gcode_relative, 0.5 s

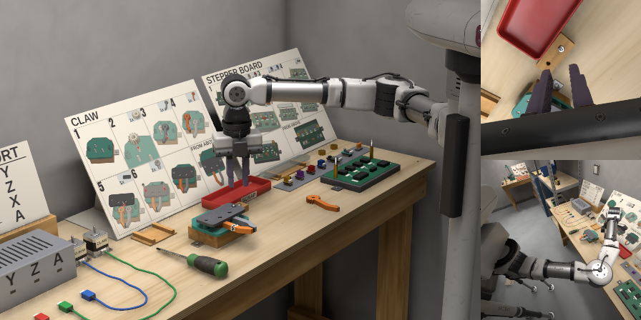R 763 251 86, 0 0 -100, -28 -96 -1, 23. Camera -815 1041 796, 84 -42 -35, -46 -89 -3

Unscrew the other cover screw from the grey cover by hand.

G91 G1 X-17.5 Y11.3 Z2.9 A0.2 B0.2 C-57.1 S23.0
